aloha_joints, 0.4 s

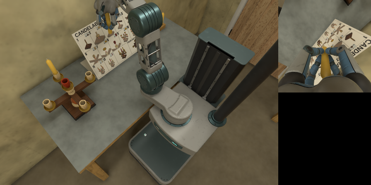R joints 84 14 8 78 -3 94 -1, 36 -517 310, 0 0 -100, -6 -100 0, 15, tips 0 -15 157, 17 0 157, 0 19 157, -18 0 157. Torso joints 597. Base. Camera 476 146 938, -37 -36 -86, -72 70 1
[1.459, 0.239, 0.131, 1.363, -0.048, 1.643, -0.020, 0.10, 0.000, -0.015, 0.157, 0.017, 0.000, 0.157, 0.000, 0.019, 0.157, -0.018, 0.000, 0.157, 0.597, 0.000, 0.000, 0.000]

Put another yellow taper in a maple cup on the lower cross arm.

[1.303, 0.130, 0.200, 1.227, -0.010, 1.716, -0.035, 0.00, 0.000, -0.004, 0.152, 0.001, 0.000, 0.149, 0.000, 0.001, 0.148, -0.001, 0.000, 0.148, 0.597, 0.000, 0.000, 0.000]
